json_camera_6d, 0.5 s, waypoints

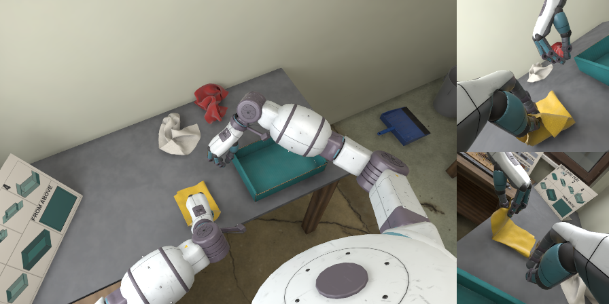R -13 32 1331, 4 51 86, -91 38 -19, 1, tips 22 47 153, 30 68 155, 6 69 154. L -94 203 1254, -8 30 95, 42 88 -24, 0, tips 21 -46 154, 30 -65 155, 6 -61 154. Base. Camera 2007, -4 -52 -85
{"right": {"position": [-0.013, 0.032, 1.331], "rotation": [0.421, 0.769, -0.480, -0.906, 0.379, -0.188], "gripper": 0.001, "thumb": [0.022, 0.047, 0.153], "index": [0.030, 0.068, 0.155], "middle": [0.006, 0.069, 0.154]}, "left": {"position": [-0.094, 0.203, 1.254], "rotation": [0.906, -0.377, 0.193, 0.416, 0.877, -0.240], "gripper": 0.000, "thumb": [0.021, -0.046, 0.154], "index": [0.030, -0.065, 0.155], "middle": [0.006, -0.061, 0.154]}, "base": [0.000, 0.000, 0.000]}

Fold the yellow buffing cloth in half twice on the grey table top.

{"right": {"position": [-0.013, 0.031, 1.331], "rotation": [0.421, 0.769, -0.482, -0.906, 0.380, -0.187], "gripper": 0.000, "thumb": [0.022, 0.059, 0.150], "index": [0.030, 0.059, 0.153], "middle": [0.006, 0.063, 0.153]}, "left": {"position": [-0.108, 0.175, 1.271], "rotation": [0.906, -0.374, 0.196, 0.422, 0.796, -0.434], "gripper": 0.000, "thumb": [0.022, -0.058, 0.150], "index": [0.029, -0.055, 0.152], "middle": [0.006, -0.058, 0.153]}, "base": [0.000, 0.000, 0.000]}
